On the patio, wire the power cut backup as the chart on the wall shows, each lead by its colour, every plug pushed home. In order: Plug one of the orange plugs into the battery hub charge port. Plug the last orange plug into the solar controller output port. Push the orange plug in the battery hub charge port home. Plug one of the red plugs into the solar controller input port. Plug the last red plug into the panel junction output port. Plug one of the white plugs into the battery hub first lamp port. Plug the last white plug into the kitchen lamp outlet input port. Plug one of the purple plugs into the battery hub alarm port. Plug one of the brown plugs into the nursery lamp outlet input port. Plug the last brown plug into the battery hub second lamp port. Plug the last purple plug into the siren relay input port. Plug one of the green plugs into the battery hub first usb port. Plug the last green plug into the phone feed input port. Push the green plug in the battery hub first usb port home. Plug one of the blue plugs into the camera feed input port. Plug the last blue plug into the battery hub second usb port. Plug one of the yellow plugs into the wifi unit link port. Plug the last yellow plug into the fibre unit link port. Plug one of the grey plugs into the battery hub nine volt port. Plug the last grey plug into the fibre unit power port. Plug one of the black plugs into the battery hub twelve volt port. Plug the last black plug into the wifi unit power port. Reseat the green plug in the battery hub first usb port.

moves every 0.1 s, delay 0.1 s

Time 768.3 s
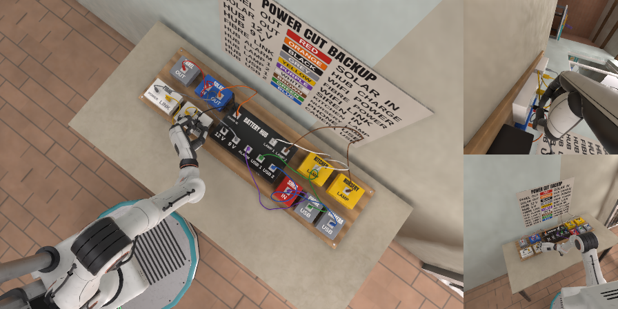C581 R465800333551539577417498556000t525552654i526578657m509564590r486561580l469559573e425682232

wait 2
R500501500t501505498i501496498
R500502500l501500500
R500503500
hold
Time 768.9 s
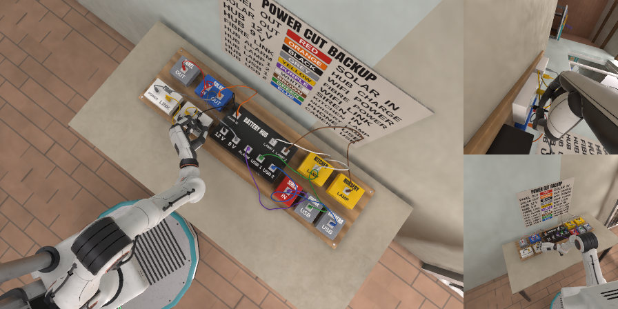C581 R465800333551538577417498556000t525552654i526578657m509564589r486561580l469560572e425682232

R501503500t502506497i501494497
R501503499t502508496i501493496
Rt502509496i501492495
R500503499t502510496i502491495
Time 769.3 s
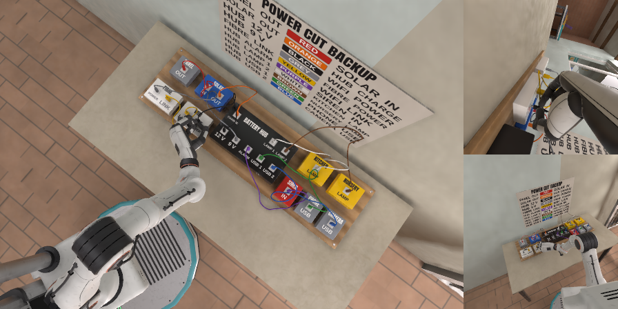C581 R465801333551538577417498556000t525553654i526578657m509564589r486561580l469560572e426682232

Rt502511495i502490494
hold
R499504499
hold
